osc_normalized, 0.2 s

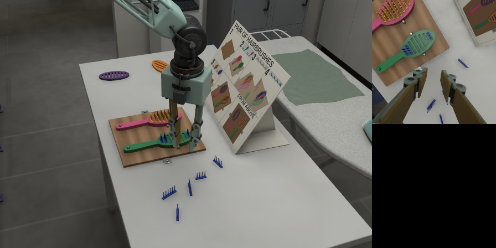R 901 -100 971, -1 1 -100, 77 -64 -1, 39. Base. Camera 577 -1038 1779, 26 76 -60, 95 -32 1

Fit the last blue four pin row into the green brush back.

[0.028, -0.091, -0.003, 0.004, -0.008, 0.220, 0.56, 0.000, 0.000, 0.000]
